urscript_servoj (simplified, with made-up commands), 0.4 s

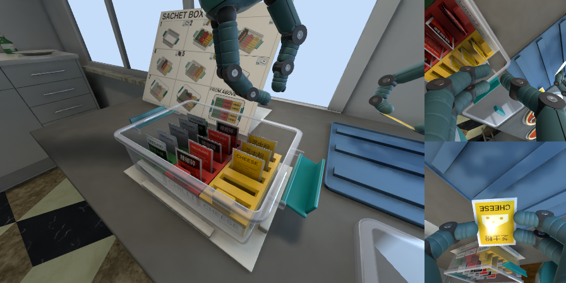R joints 84 66 -81 86 -64 69 -1, 494 -218 85, -7 36 -93, -84 -52 -14, 39, tips 0 -28 129, 12 28 130, -12 28 130. L joints 100 54 -84 113 -80 56 20, 411 7 152, 7 -40 -91, 51 -77 38, 12, tips 0 15 145, 12 -14 146, -12 -14 146. Torso joints 486. Base. Head 15 35. Camera 193 23 210, 79 21 -58, 26 -97 0
right: servoj([1.4638, 1.1513, -1.4201, 1.5078, -1.1189, 1.2054, -0.0245])
right: rq_move(177)
right: set_thumb([0.000, -0.028, 0.129])
right: set_index([0.012, 0.028, 0.130])
right: set_middle([-0.012, 0.028, 0.130])
left: servoj([1.7401, 0.9393, -1.4630, 1.9656, -1.4027, 0.9711, 0.3459])
left: rq_move(231)
left: set_thumb([0.000, 0.015, 0.145])
left: set_index([0.012, -0.014, 0.146])
left: set_middle([-0.012, -0.014, 0.146])
set_torso([0.486])
set_base([0.000, 0.000, 0.0000])
set_head([0.2639, 0.6183])

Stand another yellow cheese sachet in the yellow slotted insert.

right: servoj([1.4833, 1.1545, -1.4154, 1.7476, -1.0431, 0.9006, 0.5520])
right: rq_move(184)
right: set_thumb([0.000, -0.027, 0.128])
right: set_index([0.012, 0.026, 0.129])
right: set_middle([-0.012, 0.026, 0.129])
left: servoj([1.5391, 0.9753, -1.2861, 1.8269, -1.1995, 0.9058, -0.3775])
set_base([0.000, 0.000, -0.0001])
set_head([0.2647, 0.6153])
